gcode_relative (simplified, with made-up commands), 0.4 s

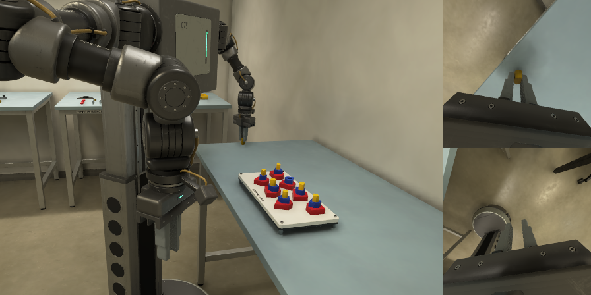R 344 -477 1006, 0 0 -100, -4 -100 0, 20. L 82 641 883, 0 0 -100, 94 -35 0, 14. Base. Camera 614 -898 1357, -37 88 -31, 91 40 4

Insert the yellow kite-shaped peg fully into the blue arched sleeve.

T2 G91 G1 X37.5 Y-10.8 Z34.6 A0.0 B0.0 C-2.8 S10.8
